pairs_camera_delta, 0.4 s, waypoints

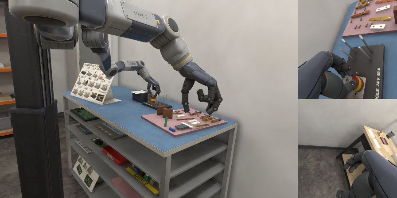R 144 27 601, -3 97 25, 100 3 0, 49, tips 15 14 125, 24 79 126, 6 78 125, -10 40 66, -21 40 60. L 31 -29 1518, -3 97 24, -98 -8 20, 11, tips 23 -36 122, 24 -60 124, 4 -65 124, -10 -41 60, -21 -40 55. Base. Camera 428, 4 -97 -25

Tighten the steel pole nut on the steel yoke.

R: position x=+0 y=-1 z=+1 rotation rx=-0.3 ry=+0.5 rz=+0.4 grip=+1 thumb thumb_x=+0 thumb_y=+0 thumb_z=+0 middle middle_x=+0 middle_y=-1 middle_z=+0 little little_x=-1 little_y=+0 little_z=+0 | L: position x=+2 y=-2 z=+2 rotation rx=+0.2 ry=+2.8 rz=+0.3 grip=-11 thumb thumb_x=-13 thumb_y=-8 thumb_z=-3 index index_x=-1 index_y=+2 index_z=+0 middle middle_x=+2 middle_y=+6 middle_z=-2 ring ring_x=+0 ring_y=-1 ring_z=-3 little little_x=+0 little_y=-1 little_z=-3 | base forward=+0 left=+0 turn_left=+0.0
